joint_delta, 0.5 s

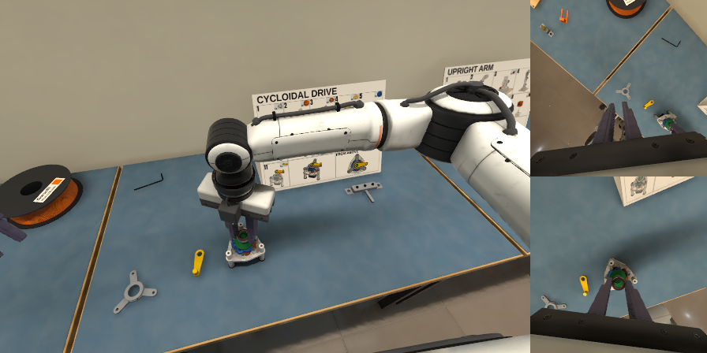R joints 85 13 -96 99 84 -84 -68, 392 2 113, 0 0 -100, -43 -90 0, 31. L joints 111 73 -85 126 -70 107 -69, 328 309 305, 0 1 -100, 82 -57 0, 17. Torso joints 388. Base. Head -9 48. Camera 148 -12 575, 66 -10 -74, -15 -99 0

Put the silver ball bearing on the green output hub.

R489495493482490509494496 B500500500 E499500
